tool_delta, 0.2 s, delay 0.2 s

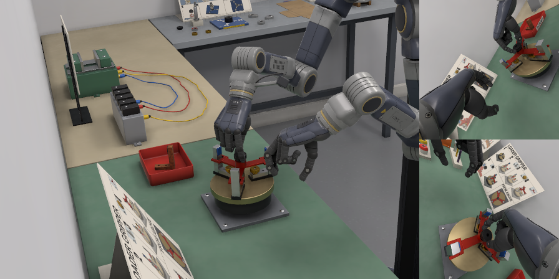R 23 667 1267, 0 100 0, -46 0 -89, 6, tips 1 32 124, 29 61 126, 6 45 70, -10 41 62, -21 41 56. L 125 632 1101, -23 97 -11, 95 20 -22, 46, tips 15 -16 125, 24 -77 125, 6 -77 125, -10 -40 66, -21 -39 59. Base. Camera 1673, -3 44 90, 100 8 0

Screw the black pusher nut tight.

R500500500500500500494t515505497i489495497m500500499r500500500l500500500 L500500500500500500501t500499500i500499500m500500500r500499499l500500500 B500500500
